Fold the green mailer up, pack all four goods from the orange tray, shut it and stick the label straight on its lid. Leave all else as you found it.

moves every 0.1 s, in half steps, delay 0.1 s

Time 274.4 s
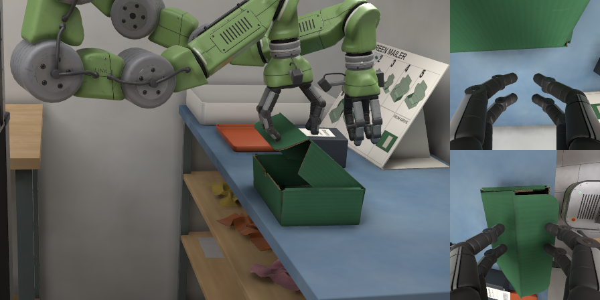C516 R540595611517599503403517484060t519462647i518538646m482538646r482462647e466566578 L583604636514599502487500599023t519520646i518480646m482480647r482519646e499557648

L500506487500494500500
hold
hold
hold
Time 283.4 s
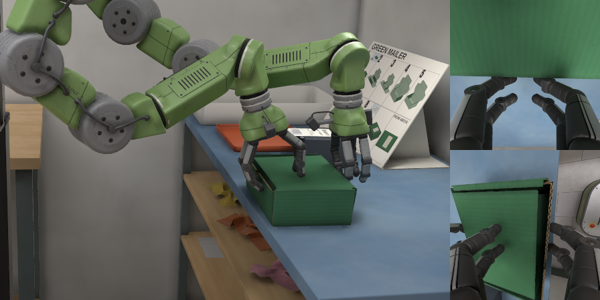C516 R534618610534594505407534485071t519457646i518544646m482545646r482457647e450584571 L574620625514599502484500599024t518520647i518480646m482480647r482519646e491568644

R501498502 L489500499
Rm500497500 L489500497
Ri500496500m500496500 L489500499
Ri500495500m500495500 Li500500501
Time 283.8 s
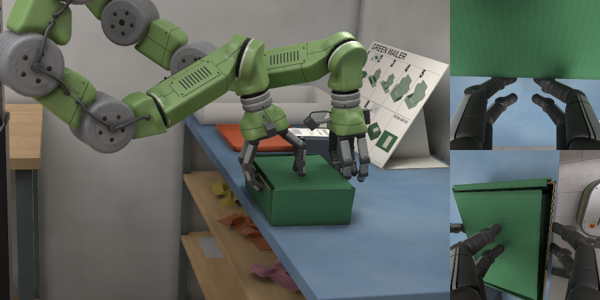C516 R535618610534594505407534485073t519457647i518546647m482546646r482457647e450584571 L573620625514599502484500599024t518520647i518480646m482480647r482519646e490569644

R500500500i500494500m500494500
Ri500494500
Ri500493500m500493500 Li500501500
L496500501500502500500
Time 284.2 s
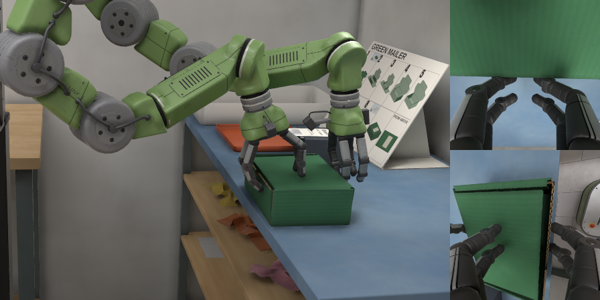C516 R535618610533594505407534485072t519457647i518545647m482545646r482457647e450584571 L573620625514599502484500599024t518520647i518480647m482480647r482519646e490569644

Ri500493500m500493500 L496502508502504499500
Ri500493500 L498506521505506496500
Rm500493500 L499512538510508493500i500501499
L501520556516512491500i500502499
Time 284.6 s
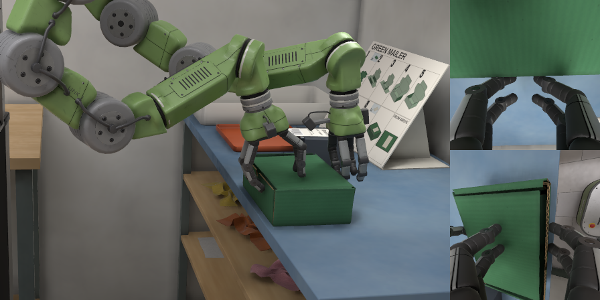C516 R535618610534594506407534485068t519457647i518542647m482543646r482457647e450584571 L573621629517598505487497599025t518520647i518479647m482480647r482519646e489571645

L501522571520516490500
Ri500498500 L500522586526518488500
Ri500503500m500495500 L496518602531520486500
Ri500504500 L492516614538522486500
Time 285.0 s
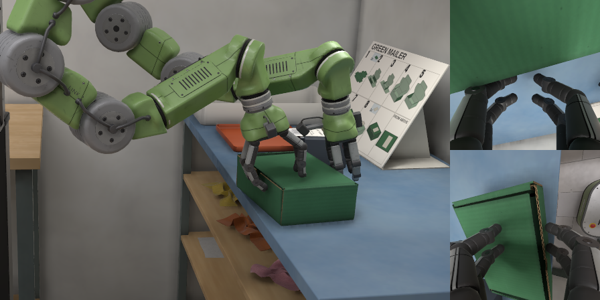C516 R535618610534594506407534485065t519457647i518539647m482541647r482457647e450584571 L574625646526595519498481598024t518520647i518480646m482480647r482519646e483578649

Ri500504500 L485512626544526488500
Rm500498500 L477502635550528491500
Rm500499500 L467492642555528495500i500499500
Rm500500501 L453482651563526499500
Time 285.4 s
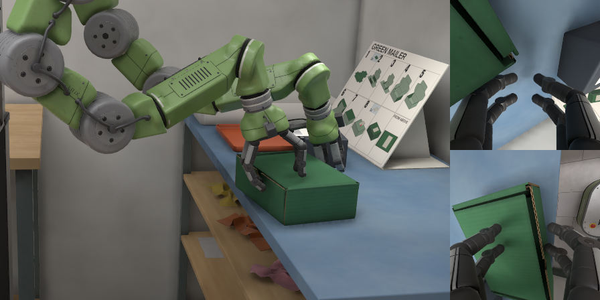C516 R535618610534594506407534485069t519457647i518542647m482539647r482457647e450584571 L570626674537583542514450586023t518520647i518481646m482480647r482520646e471588656

Rm500501500 L441470659575524499500e414540527
Rm500501500e505504503 L429456667590518501500e403538524
Rm500502500 L428438663604512499500t501514505e404536520
L444424629608516496500t500518507r500506502e414532512
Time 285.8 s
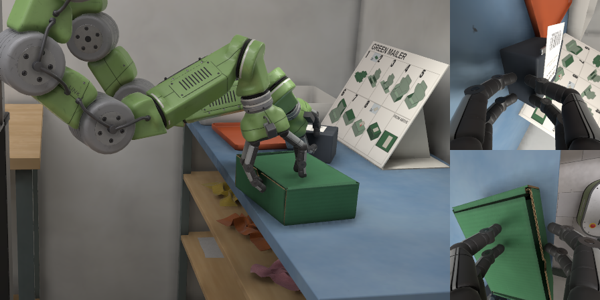C516 R535618610534594506407535485069t519457647i518542647m482541647r482457647e450585571 L557616705545547576524412540015t518511643i518480646m482480647r482513644e452596661

Rm500502500 L475416569609528499500t500515505r500509503e425522507
L512406505608542510500t500502501m500507499r500503501e442514503
R501500502 L546408439608554523500t500498499r500501500e460508500
L565408392609558533500t500496499m500501500e477504499
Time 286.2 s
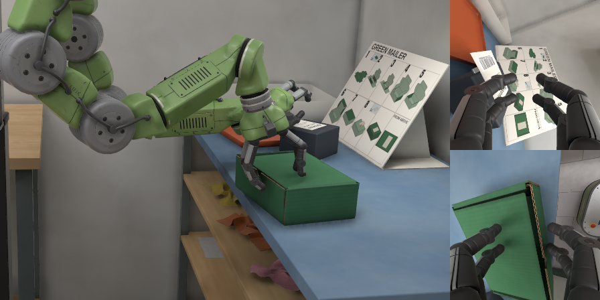C516 R535618611534594505407534485069t519457647i518542647m482542647r482457647e450584571 L558597709566493575532412464027t518522647i518480646m482480647r482521647e439599662

L570416361610556537500e489500499
L565438346611552539500
L553466341613548538500
L538494348614544537500
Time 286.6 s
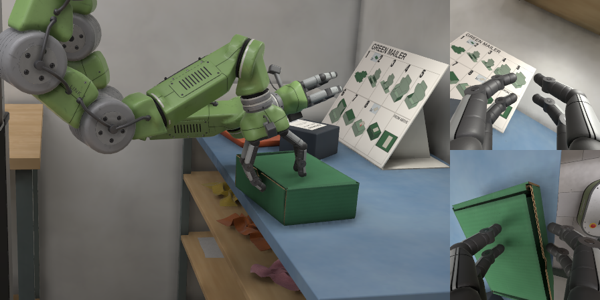C516 R535618611534594506407534485069t519457647i518542647m482542647r482457647e450584571 L573584678592474531524474406024t518520647i518480646m482480647r482520646e438599661

L524520363613540538500
L508538399608534535500
L491548452603526533500
L475546520593514529500
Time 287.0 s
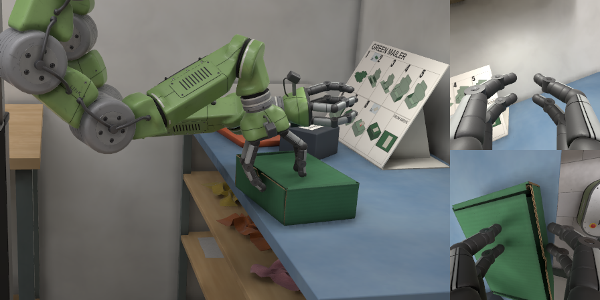C516 R535618611534594505407534485069t519457647i518542647m482542647r482457647e450584571 L576591657599491494499550413024t518520647i518480646m482480647r482520646e436599661

L457540585582502527500
L442530621572496522500e462510506
L430520625562496518500e462512499
L428516611554496519500
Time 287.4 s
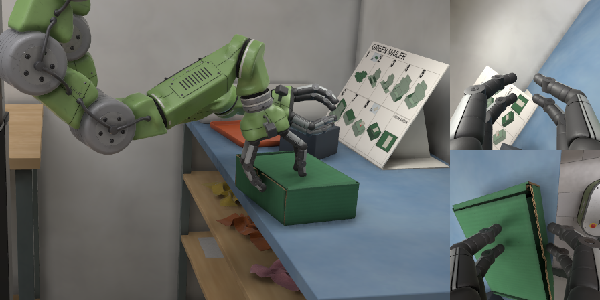C516 R535618611534594505407534485069t519457647i518542647m482542647r482457647e450585571 L565599678599511495487586450024t518520647i518480646m482480647r482520646e428601662

L427512596550498518500
L431510580545498515500
L434508565538500515500
L441506552533500513500
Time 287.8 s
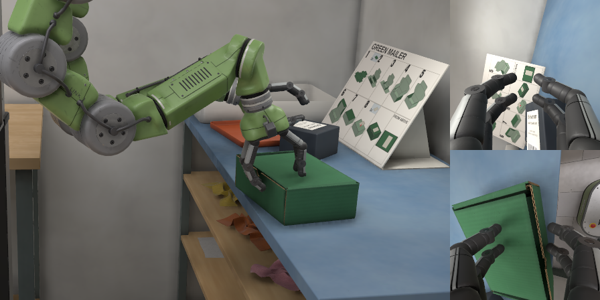C516 R535618611534594506407534485069t519457647i518542647m482542647r482457647e451585571 L550602695597524501477595480024t518520647i518480646m482480647r482520646e422601660

L450504541528500510500
L458502532522500510500
L469500522515500508500
L479500513510500505500
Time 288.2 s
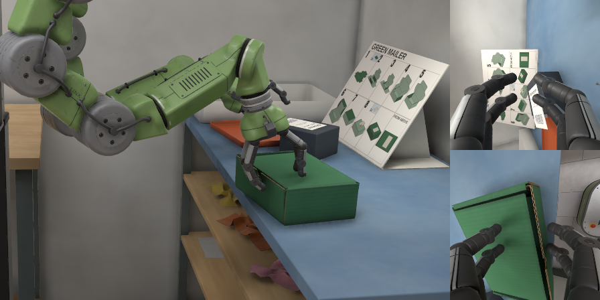C516 R535618611534594505407534485069t519457647i518542647m482542647r482457647e451585571 L541603702595530504470595496024t518520647i518480646m482480647r482520646e419601657

L489500506
hold
hold
hold
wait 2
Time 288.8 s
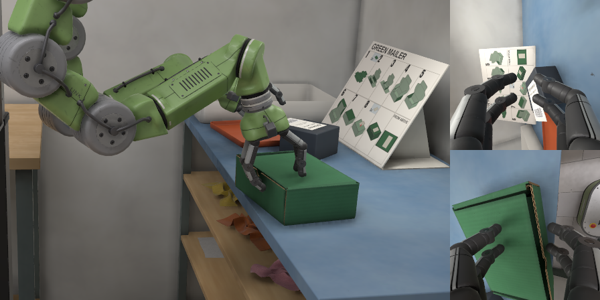C516 R535618611534594505407534485069t519457647i518542647m482542647r482457647e451585571 L540603703595531505469595498024t518520647i518480646m482480647r482520646e419600657

hold
L499498496
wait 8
R491484497t500495500i500505500m500505500r500495500 L498484501t500505500i500495500m500495500r500505500
R484470495500502500500t500489500i500511500m500511500r500489500 L500472500498500501500t500511500i500490500m500489500r500510500
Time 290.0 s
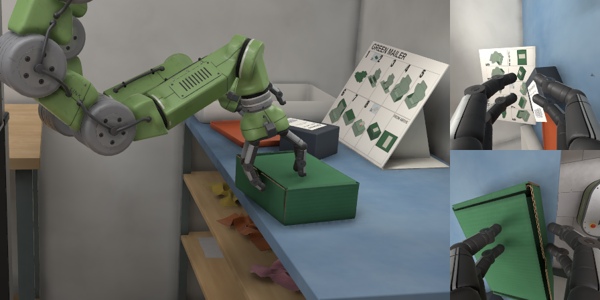C516 R535617611534594505407534485069t519457647i518542647m482543647r482457647e450585571 L540603703595531505469595498025t518520647i518480646m482480647r482521646e419600657

R475466501506514498500t500485500i500516500m500516500r500484500 L507476508490494509500t500515500i500485500m500484500r500515500
R472472511511526496500t500483500i500518500m500518499r500482500 L516488516479490521500t500517500i500482500m500482500r500518500
R471476515514534498500t500485501i500519500m500519500r500482500 L522496523475486527500t500518500i500481500m500481500r500519500
R474474517514536498500t500483500i500517500m500517500r500483500 L524498524474486529500t500518500i500480500m500481500r500520500
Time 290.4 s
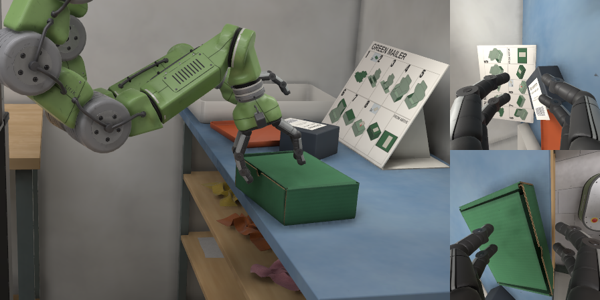C516 R530611612536593506407537498104t519440647i518560647m482560647r482440647e447583570 L542599705591540506461591487058t518537647i518464647m482463647r482537647e426600662

R474474517512536498500t500489500m500511500 L524500524474486529500t500518500i500481500m500481500r500519500
R471476515511534496500 L522498524473486527500t500519500i500481500m500481500r500519500
R471482515513534496500 L522498523473486527500t500519500i500481500m500481500r500519500
R472486511516534497500 L522496523473486527500t500515500i500483500m500483499r500517500
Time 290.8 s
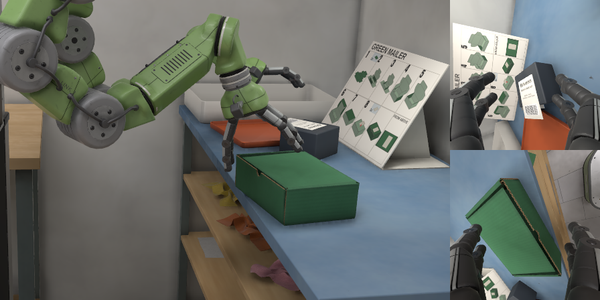C516 R525606615540592505411538525126t519426647i518574647m482574647r482425647e444581569 L547600710581559505446577466104t518561647i518440647m482440648r482560647e440596671

R475496508518532497500 L524498522474486529500
R477504505518532497500 L524498522474486529500t500506499
R476510503518532497500 L524498522473488527500t500502500i500499500r500501500
R474508504520532496500 L522498524475486527500
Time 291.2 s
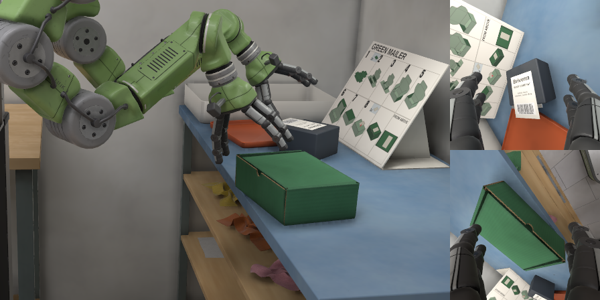C516 R520606617544590506421535550126t519426647i518574647m482574647r482425647e440582566 L552601715567574499437557447126t518574647i518426647m482426646r482574647e454589680

R474508504520532496500 L522498524475486527500
R474508504518532497500 L524498522473486527500
R474508504518532497500 L524498524473486527500
R474508504518532497500 L524500524475486527500
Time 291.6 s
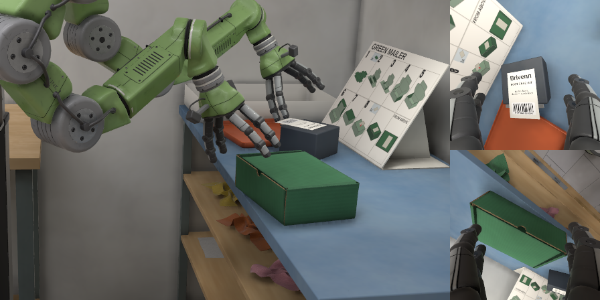C516 R515608618548588507436529571126t519426647i518574647m482574647r482426647e436582562 L557602720552585489434532432126t518574647i518426647m482426646r482574647e467578689

R476510503518532497500 L522500524475486527500
R477510505517532495500 L525502519475488527500
R478518505520532496500 L535516504481490521500
R483526505520532496500 L539532486487494512500
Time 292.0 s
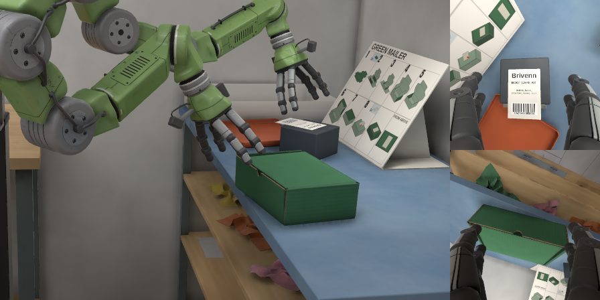C516 R510610620552585506456521587126t519426647i518574647m482574647r482426647e433583558 L562603725537590477437506422126t518574647i518426647m482426646r482574647e479565697

R487536504520532498500 L528538483495496506500
R489542506522530497500 L510530491
R489546506522530495500 L499516496
R492544507520528496500
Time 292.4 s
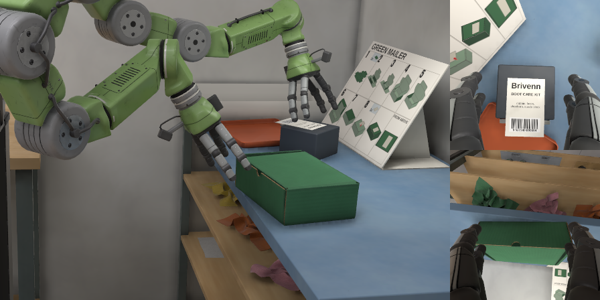C516 R508618621555583507478507597126t519426647i518574647m482574647r482426647e431585555 L567610723533591474439500421126t518574647i518426647m482426646r482574647e482564697

R499540504512518498500
R509536501
R508522500
R504506499
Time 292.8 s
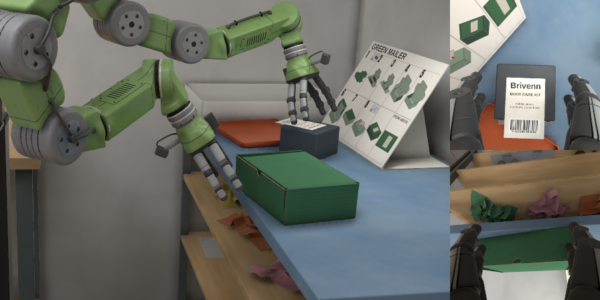C516 R509626622557582506489500599126t519426647i518574647m482574647r482426647e431586555 L567610723534591475439501421126t518574647i518426647m482426646r482574647e482564697

hold
hold
hold
hold
